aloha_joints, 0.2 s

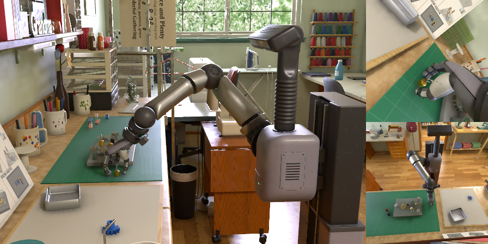R joints 145 23 31 99 -75 -38 60, 568 -94 18, 0 0 -100, 100 0 0, 33, tips 13 17 104, 20 62 105, 5 62 105, -8 34 54. Torso joints 645. Base. Camera 428 1211 496, -6 -97 -23, -100 6 0
[2.527, 0.394, 0.548, 1.727, -1.304, -0.671, 1.046, 0.40, 0.013, 0.017, 0.104, 0.020, 0.062, 0.105, 0.005, 0.062, 0.105, -0.008, 0.034, 0.054, 0.645, 0.000, 0.000, 0.000]

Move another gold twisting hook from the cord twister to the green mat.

[2.529, 0.396, 0.552, 1.724, -1.299, -0.677, 1.039, 0.41, 0.013, 0.016, 0.104, 0.020, 0.062, 0.105, 0.005, 0.063, 0.105, -0.008, 0.034, 0.056, 0.645, 0.000, 0.000, 0.000]
